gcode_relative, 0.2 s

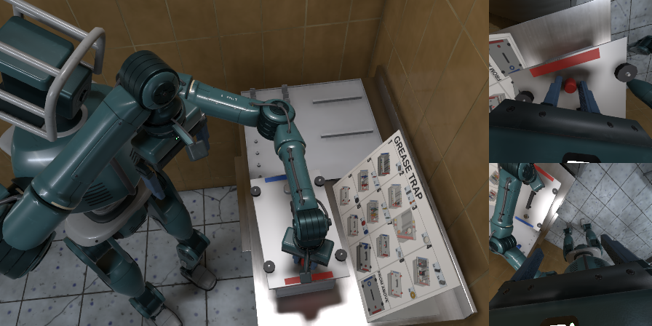R 351 29 562, 0 0 -100, 0 -100 0, 110. L 553 146 157, 0 0 -100, -97 -25 0, 33. Base. Camera 706 -197 1144, -38 42 -83, 80 59 -7

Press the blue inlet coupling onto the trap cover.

T2 G91 G1 X-1.3 Y0.7 Z11.3
